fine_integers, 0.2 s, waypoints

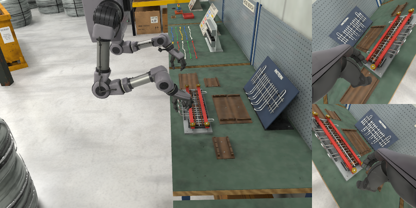R 367 -242 184, 0 0 -100, 90 44 0, 42, tips 15 18 124, 23 75 125, 5 75 125, -11 40 66, -27 38 60. L 357 276 183, 0 0 -100, -91 41 -1, 42, tips 15 -18 124, 23 -75 126, 5 -75 125, -11 -40 66, -27 -38 59. Base. Camera 341 -1437 955, -8 85 -52, 100 5 -7
36746,-24220,18373,16681,26613,23,4221,1450,1800,12395,2303,7517,12529,500,7525,12504,-1129,3986,6592,-2710,3787,5951,35664,27583,18281,-16986,26410,-86,4221,1514,-1805,12433,2303,-7524,12559,500,-7528,12500,-1130,-3998,6588,-2704,-3759,5928,0,0,0

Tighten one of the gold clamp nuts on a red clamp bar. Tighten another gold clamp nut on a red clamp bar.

done
